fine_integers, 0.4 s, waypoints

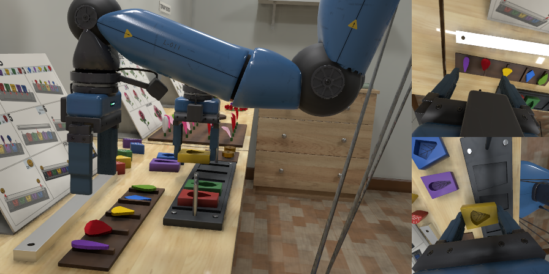R 397 -154 785, 0 -1 -100, -100 1 0, 70. L 495 215 825, 0 0 -100, 0 -100 0, 94. Camera 264 846 1016, 11 -98 -19, -99 -12 5
39737,-15393,78469,22098,-22289,122,6972,49505,21457,82455,-31410,3,12,9400

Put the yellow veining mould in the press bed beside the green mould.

36522,-9858,77944,21688,-22679,-27,6367,49502,21454,82462,-31412,3,1,9400
